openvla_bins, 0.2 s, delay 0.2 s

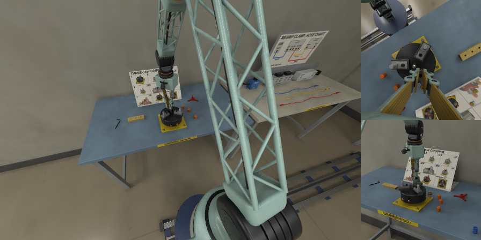R -85 -113 904, 0 67 74, -93 -28 25, 11. Camera 745, 0 -67 -74

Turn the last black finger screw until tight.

130 128 128 128 87 82 38
